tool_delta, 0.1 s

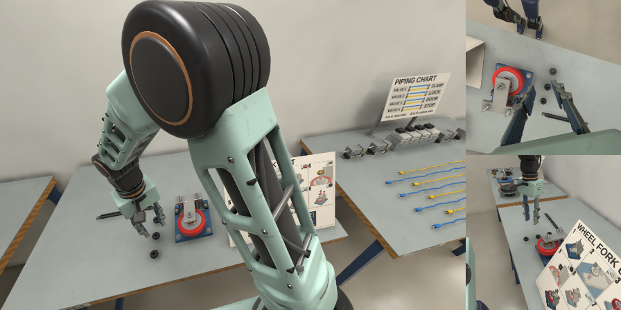R -252 563 306, 1 100 0, -72 1 -70, 42. Base. Camera 715, 0 66 75, 100 0 0

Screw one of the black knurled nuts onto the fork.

R504529547499499474500 B500500500
